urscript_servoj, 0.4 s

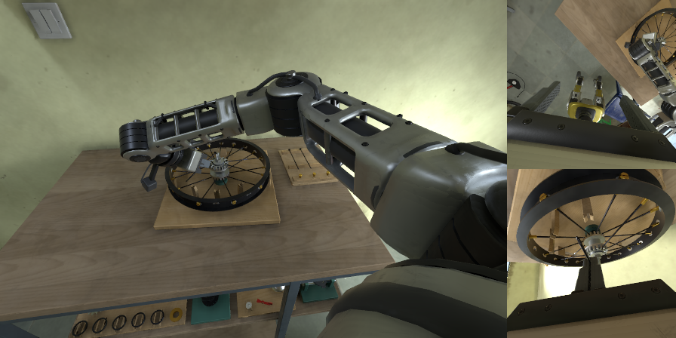R joints 88 24 -104 77 55 -102 -55, 559 -253 140, 23 -68 -70, 94 33 -1, 2. L joints 135 11 -91 63 -51 115 -120, 401 48 510, 0 0 -100, 0 -100 0, 110. Torso joints 482. Base. Head -39 39. Camera 107 -54 506, 60 -49 -63, -63 -77 0
servoj([1.5357, 0.4159, -1.8188, 1.3525, 0.9515, -1.7834, -0.9607]) # right
rq_move(251) # right
servoj([2.3605, 0.1971, -1.5963, 1.0958, -0.8988, 2.0108, -2.0965]) # left
rq_move(0) # left
set_torso([0.482])
set_base([0.000, 0.000, 0.0000])
set_head([-0.6862, 0.6820])

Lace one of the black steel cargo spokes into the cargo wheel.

servoj([1.4693, 0.3279, -1.8224, 1.1991, 0.9189, -1.7363, -0.9651]) # right
rq_move(254) # right
servoj([2.3639, 0.1977, -1.6013, 1.0935, -0.8946, 2.0098, -2.0995]) # left
set_torso([0.480])
set_base([0.000, 0.000, -0.0001])
set_head([-0.6839, 0.6804])
